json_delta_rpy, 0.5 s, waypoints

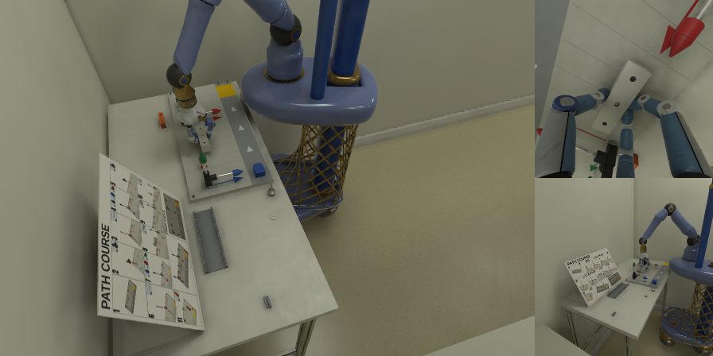R 359 294 51, -8 0 -100, 94 34 -8, 20, tips 0 -30 146, 8 9 142, -6 10 142. Base. Camera 78 1161 868, 3 -64 -77, -100 -4 -1

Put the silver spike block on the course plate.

{"arm": {"position": {"x": -1.0, "y": 0.1, "z": -12.2}, "rotation": {"roll": 0.0, "pitch": 0.2, "yaw": 0.0}, "grip": 0.03, "thumb": {"thumb_x": 0.0, "thumb_y": 34.8, "thumb_z": -18.9}, "index": {"index_x": 1.8, "index_y": -21.2, "index_z": -6.0}, "middle": {"middle_x": 0.0, "middle_y": -23.6, "middle_z": -7.7}}, "base": {"forward": 0.1, "left": -0.2, "turn_left": 0.0}}
